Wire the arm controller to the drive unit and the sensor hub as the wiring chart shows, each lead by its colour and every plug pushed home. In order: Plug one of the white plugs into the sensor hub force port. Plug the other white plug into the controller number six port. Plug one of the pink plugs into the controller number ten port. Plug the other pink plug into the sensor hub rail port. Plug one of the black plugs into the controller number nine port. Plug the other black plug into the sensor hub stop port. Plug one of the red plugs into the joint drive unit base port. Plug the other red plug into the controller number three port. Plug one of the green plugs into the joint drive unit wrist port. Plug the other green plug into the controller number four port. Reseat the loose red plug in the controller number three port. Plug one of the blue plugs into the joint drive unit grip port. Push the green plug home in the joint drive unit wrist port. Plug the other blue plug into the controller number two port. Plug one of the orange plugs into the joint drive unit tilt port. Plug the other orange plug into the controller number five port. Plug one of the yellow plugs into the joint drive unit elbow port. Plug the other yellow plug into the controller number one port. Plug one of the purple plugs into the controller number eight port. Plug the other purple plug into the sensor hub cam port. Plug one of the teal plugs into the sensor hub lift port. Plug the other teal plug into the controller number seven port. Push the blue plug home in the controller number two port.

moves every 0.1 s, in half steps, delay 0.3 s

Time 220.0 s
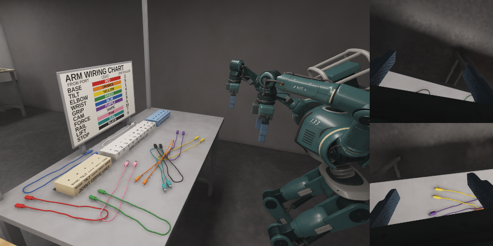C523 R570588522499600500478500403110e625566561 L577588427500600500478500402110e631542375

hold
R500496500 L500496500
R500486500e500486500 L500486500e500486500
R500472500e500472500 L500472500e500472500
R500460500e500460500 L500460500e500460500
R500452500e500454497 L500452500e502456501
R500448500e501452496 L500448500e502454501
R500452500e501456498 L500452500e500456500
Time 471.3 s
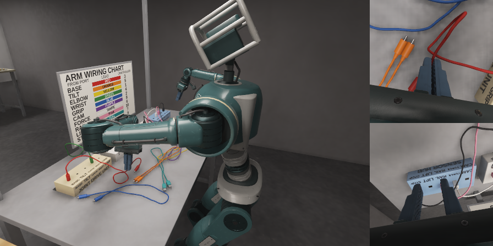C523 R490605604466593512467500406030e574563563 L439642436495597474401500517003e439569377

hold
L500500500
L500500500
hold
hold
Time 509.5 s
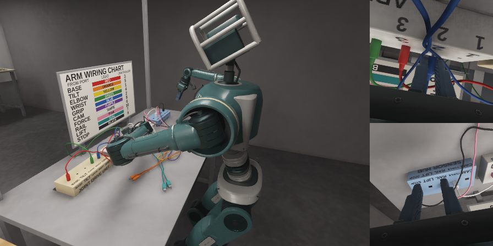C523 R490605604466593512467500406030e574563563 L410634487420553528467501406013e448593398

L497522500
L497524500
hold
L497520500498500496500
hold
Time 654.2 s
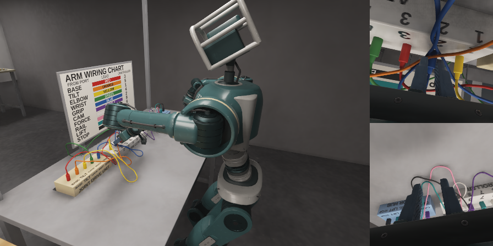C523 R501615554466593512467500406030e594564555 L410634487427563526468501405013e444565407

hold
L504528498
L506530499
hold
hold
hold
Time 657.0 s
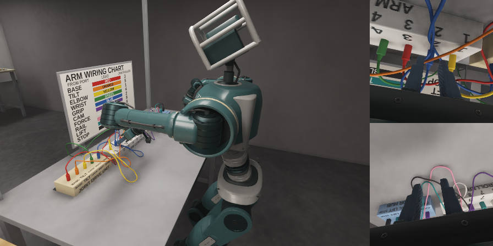C523 R501616554466593511467500406030e594564555 L419630484428565525468501405024e443562404

L582452439495498484500
L570456425493498482500
L552462409493498482500
L535468396494500481500e496472405
L520474385494500481500e503476385
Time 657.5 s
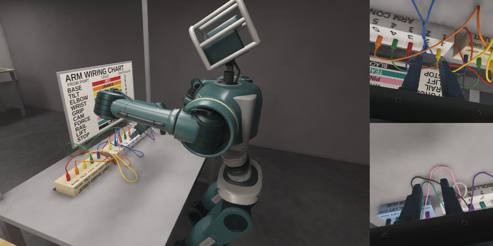C523 R501616554466593511467500406030e594564555 L440616472435573522468501405029e442551397

L514478381493498482503e510482373
L509482387492498484500e519490374
L506484405494500485494e526496387
L504490428496500489500e526500412
L503492452496500492500
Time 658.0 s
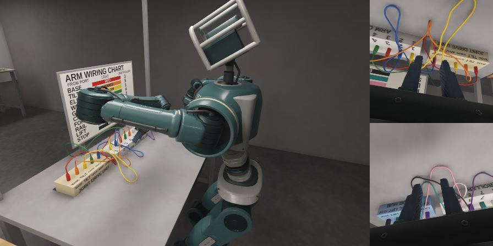C523 R501616554466593511467500406030e594565555 L449607445447583518468501405032e442545371

L502496477
hold
L500500500500498500500
hold
hold
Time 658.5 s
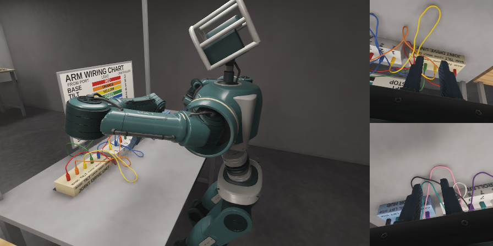C523 R501616554466593511467500406030e594564555 L450605428455588515468500405026e447544351

hold
hold
hold
hold
hold
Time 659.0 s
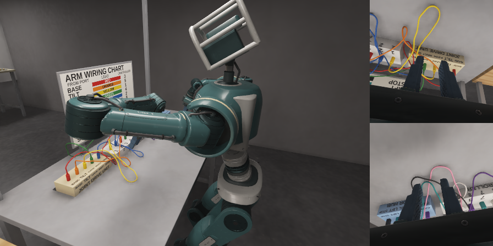C523 R501616554466593511467500406030e594564555 L450605428455588515469500405026e447544351

hold
hold
hold
hold
hold
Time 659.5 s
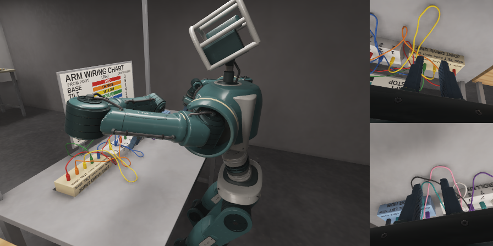C523 R501616554466593511467500406030e594564555 L450605428455588515469500405026e447544351

done
